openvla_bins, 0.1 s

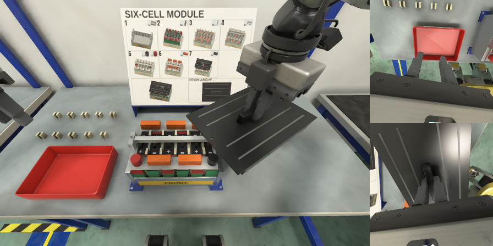R 147 -25 313, 0 66 75, 53 63 -56, 12. L -342 -11 292, 0 66 75, 99 13 -11, 36. Base. Head 0 49. Camera 430, 0 -66 -75

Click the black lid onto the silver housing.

114 127 127 128 137 137 1 128 128 128 128 128 128 83 128 128 128 128 128
